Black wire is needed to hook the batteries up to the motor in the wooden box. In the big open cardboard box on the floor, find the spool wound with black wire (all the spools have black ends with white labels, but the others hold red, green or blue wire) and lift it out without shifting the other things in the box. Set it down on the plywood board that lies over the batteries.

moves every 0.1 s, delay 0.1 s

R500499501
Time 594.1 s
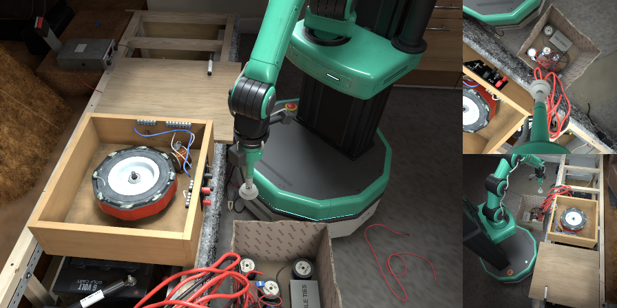C547 R511680388500600500565500424040e539562444

R500501501500502500500
R501503502500506500500
R501509504500511500500
R501515506500515500500
R501522508499518500500
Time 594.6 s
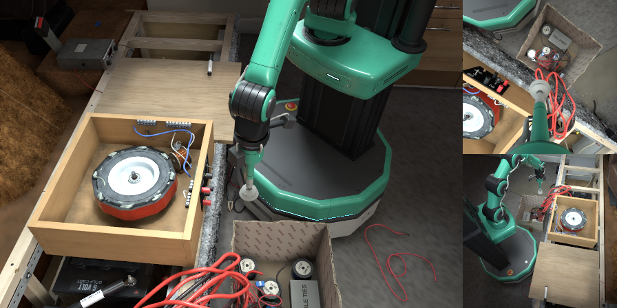C547 R511683389500600500556500417040e539563444

R502526511499519500500
R503530513500519500500
R502532513500518500500
R502534513500518500500
R503535513500518501500
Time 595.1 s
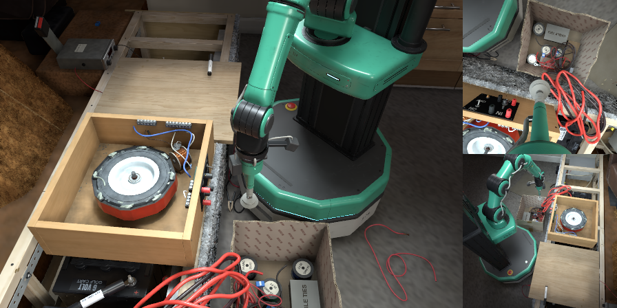C547 R512699395501600500524500403040e536569441

R502535513500518501500
R502534512500518501500
R501534512500518502500
R502535511501518503500
R503534511501518503500
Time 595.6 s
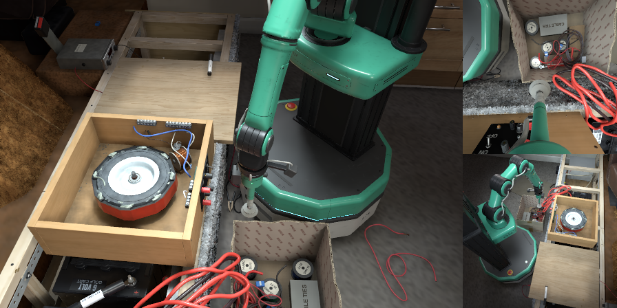C547 R513719401499600502490502400040e533580436

R502533510501518503500
R502533510501518503500
R502533509501519503500
R502532508500519503500
R501530506500518503500
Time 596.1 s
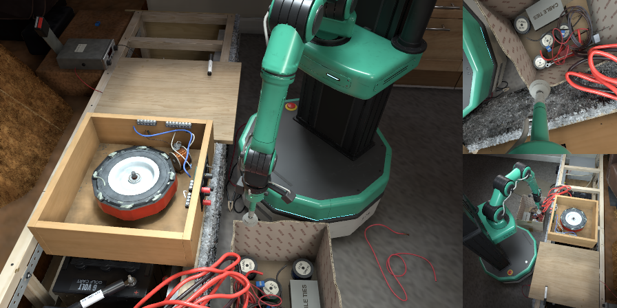C547 R514737406495600506457503410040e532594431

R501526504500518504500
R501522502500518504500
R500516501499516503500
R500510501499512502500
R500505500499507501500
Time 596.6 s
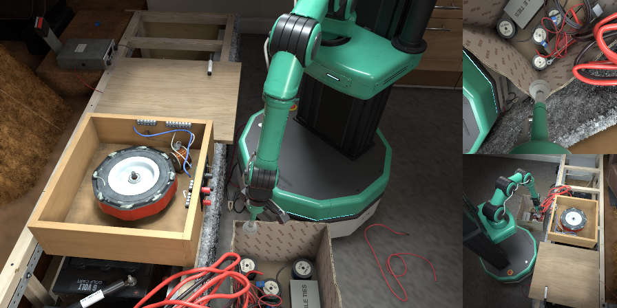C547 R514750408492599508431500428040e533607429

hold
R500500500500501500500
R500499501
hold
hold
hold
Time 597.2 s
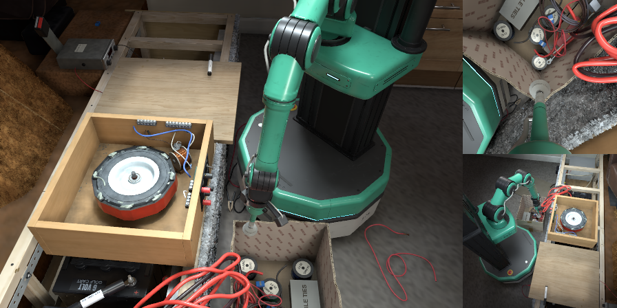C547 R514751408491599509428500431040e533609429

R500498501
hold
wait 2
R500502500
R500508500e500510499
R500516500e500517499
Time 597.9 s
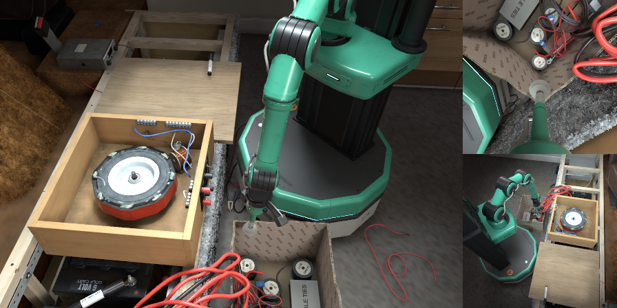C547 R514751408491599509428500431040e533609429

R500523501e500523499
R500523500e500523499
R500521501e500522500
R500519500e501520500
R500519500e500520500
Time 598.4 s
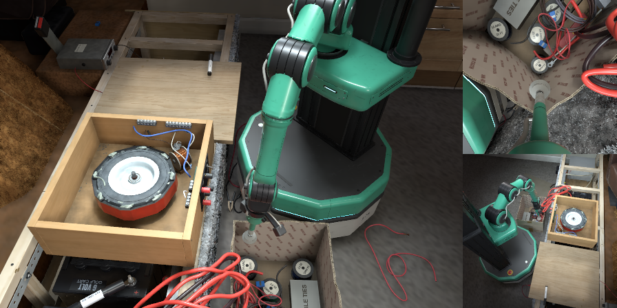C547 R514763408491599509428500431040e533620428

R500518500e500519500
R500517501e500518500
R500513501e501515501
R500506500e501508501
hold
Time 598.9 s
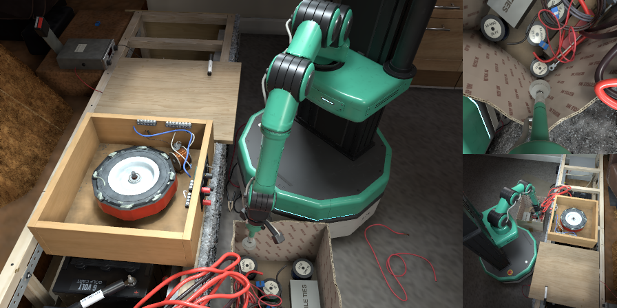C547 R514772408491599509428500431040e533630429

hold
hold
hold
R500504500
R500510501
R500519501
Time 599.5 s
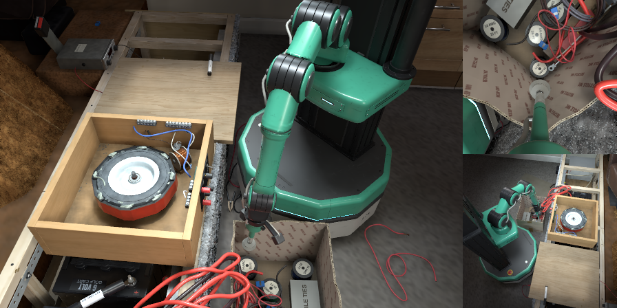C547 R514773408491599509428500431040e533631429

R499528501
R499538502
R499544502
R499542502
R499536501499500501460
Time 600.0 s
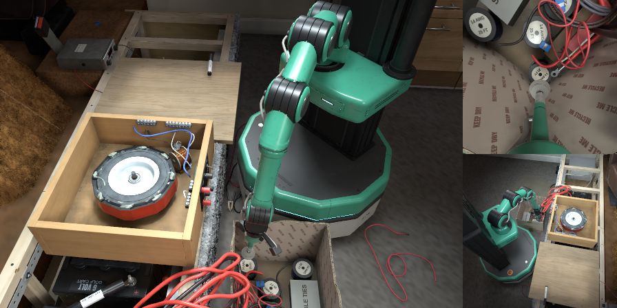C547 R514790408492599509428500431040e533648429

R500529500
R500523500
R500516500
R500510500
R500507499
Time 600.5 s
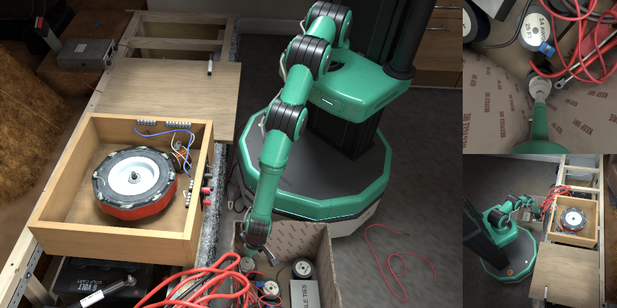C547 R514805409491599509428500431000e534665432

R500506499
hold
hold
R500500501
R500497501
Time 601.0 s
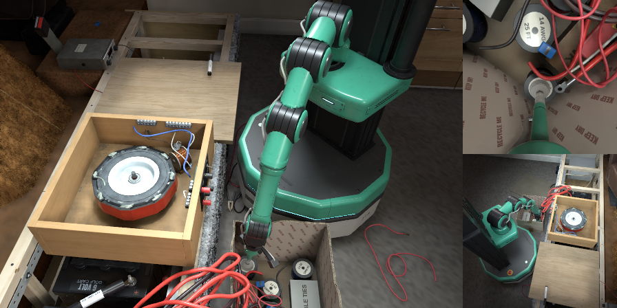C547 R514807408491599508428499431000e535667433

R499495502
R499493501
R500491502
R499489502
R499489502
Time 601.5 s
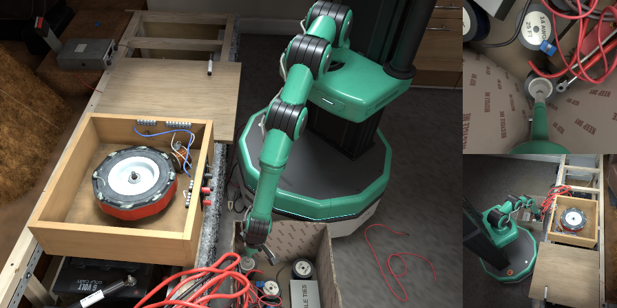C547 R514804409491599508428499431000e534664433

R499489500
R501489500
R501488500
R501488500
R500489499
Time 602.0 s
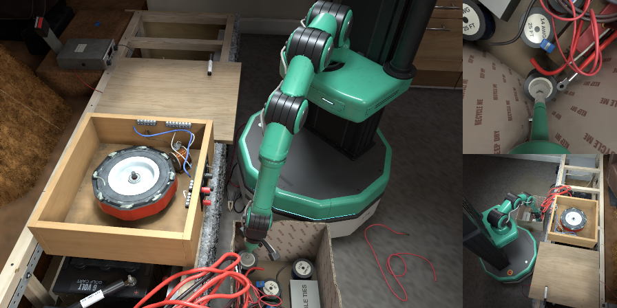C547 R514798410491599508428499431000e533657431

R501488499
R502485500
R505480499
R507475496
R508473494
